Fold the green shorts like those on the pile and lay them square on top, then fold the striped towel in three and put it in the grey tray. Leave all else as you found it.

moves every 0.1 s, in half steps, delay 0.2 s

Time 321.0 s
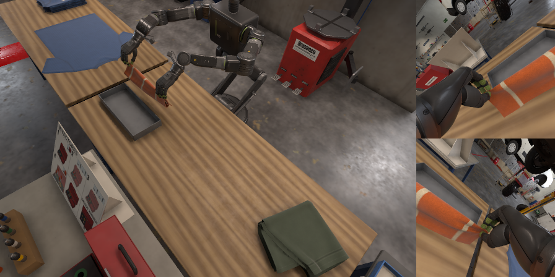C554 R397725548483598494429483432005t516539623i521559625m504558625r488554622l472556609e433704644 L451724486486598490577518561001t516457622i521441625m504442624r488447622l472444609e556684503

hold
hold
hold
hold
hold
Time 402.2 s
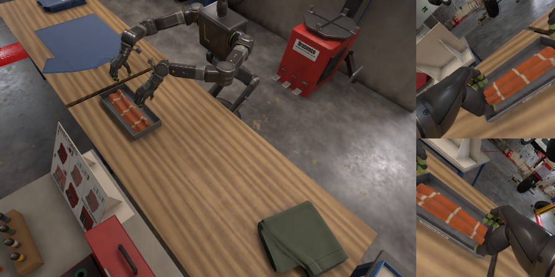C554 R389735524503600492431496427054t515509625i521576626m504579626r487578621l472583610e418711622 L425734480490599507582505557049t515486625i521420626m504423625r487421622l472421609e530691490

R497534479494496492500t500510500i500487500m500487500r500488500l500489500 L480532502507504504500t500490500i500513500m500512500r500513500l500511500
R493536484495496493500t500503500i500494500m500494500r500496500l500496500 L483534499506504502500t500496500i500506500m500505500r500506500l500505500
R492536488495496493500t500504500i500493500m500494500r500495500l500496500 L485536496505504504500t500496500i500506500m500505500r500506500l500506500
R492536491t500505500i500493500m500494500r500495500l500495500 L490534494505502504500t500495500i500506500m500505500r500506500l500506500
R492534494t500506500r500495500 L492536494e489516507
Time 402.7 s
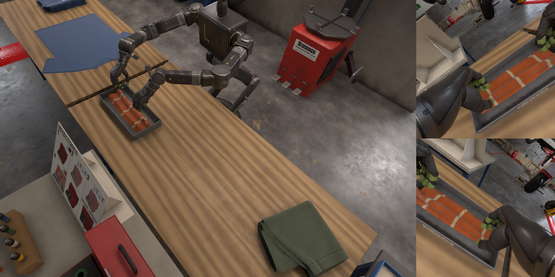C554 R388745518511599488434498425029t515519625i521561626m504564626r487564621l472571609e420715618 L420744481487598513584503554025t515476625i521435626m504437625r487436622l472434610e525698492

R494536495t500507499i500492499m500494499r500495500l500494500 L494536495t500494500i500506500m500505500r500506499l501506500
R494536498t500507499m500494499r500495500l500494500 L495536496t500494500i500506500m500505500r500506499l501506500
R495534496t500506500m500494500r500495500l500494500 L494536498t500494500i500506500m500505500r500506500l500506500
R495534496t500505500m500495500r500495500l500494500 L494534498t500494500i500507500m500506500r500505500l500505500
R497530497t500505500m500496500r500495500l500494500 L496528499t500494500r500504500
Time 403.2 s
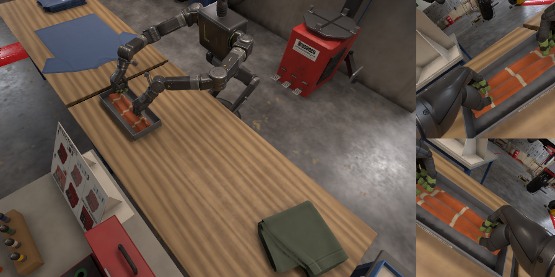C554 R386755516511598487434498425009t515529624i521551625m504554625r487556622l472562610e422719616 L417754479487598515584503553007t515467625i521444626m504445626r487445621l473444610e523702494

R497520497t500506500l500494500 L498520499t500494499
R497512497t500505500l501495500 L497514497t500494499i500502499
R497514497t500505500i500497500m500497500r500497500l501494500 L495514496t500494500i500505499m500504500r500504500l500504499
R495516496t500505500i500496499m500496500r500496500l500494500 L494516495
R495516496t500505500 L495518496t500494500
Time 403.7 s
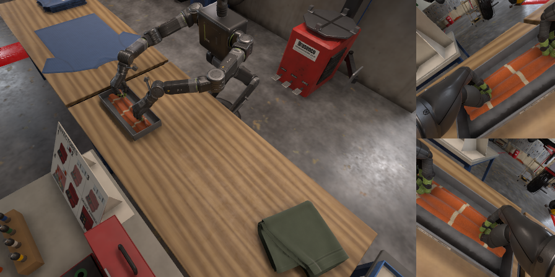C554 R385761515511599487434498425000t515536624i521550625m504550625r487551622l472553610e424721615 L416760478487598515584504553000t515461625i521450625m504450626r487450622l472448610e521706495

R495516496t500506500 L495516496t501493499i500502499
R495514496t500506500 L497514497t501491496i499505498m500503498
R497510497t500507499 L498508499t502486494i499508497m501505497
Rt500508499 L501504498t502482493i499512495m501506497
R502496501t500507497i499498499m500498499 L503496500
